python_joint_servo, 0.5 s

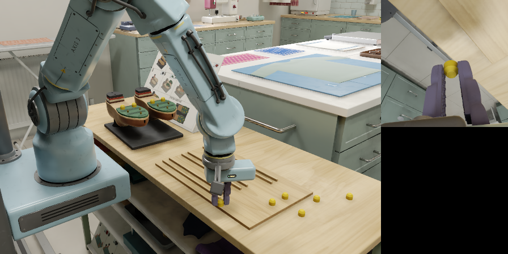R joints 85 40 36 126 -58 35 -81, 278 -343 821, 0 1 -100, 87 -49 0, 14. Torso joints 479. Base. Camera -160 -842 1258, 55 75 -37, 80 -59 -1
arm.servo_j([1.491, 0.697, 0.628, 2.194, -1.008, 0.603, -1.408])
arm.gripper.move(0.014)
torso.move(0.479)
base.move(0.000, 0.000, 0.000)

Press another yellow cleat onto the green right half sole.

arm.servo_j([1.443, 0.589, 0.698, 2.282, -0.935, 0.611, -1.338])
arm.gripper.move(0.000)
